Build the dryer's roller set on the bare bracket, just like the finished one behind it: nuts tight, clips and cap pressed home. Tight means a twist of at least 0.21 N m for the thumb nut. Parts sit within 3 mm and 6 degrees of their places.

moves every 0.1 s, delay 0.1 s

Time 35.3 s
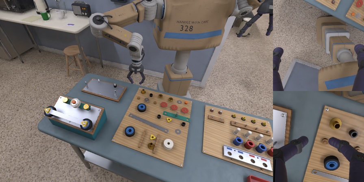C545 R509667431499600500600500492036t500473646i500526647e459575434 L646577423500600500401500489126t500575646i500426647e690510455

R538509490500490500500
R535515492500490499500
R531519493500490499500
R525519493499492500500
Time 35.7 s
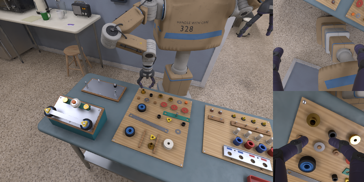C545 R522673427500600500600500505036t500473646i500526647e475581418 L646577423500600500401500489126t500575646i500426647e690509456

R519515495499495500500e521511488
R513510497
R508506499
R504502500
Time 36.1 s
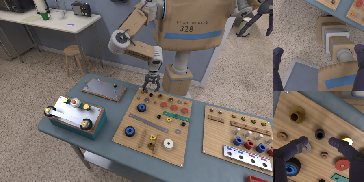C545 R528679425499600500600501510036t500473646i500526647e482585415 L646577423500600500401500489126t500575646i500426647e690510456

hold
R500499501
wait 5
R499498501
hold
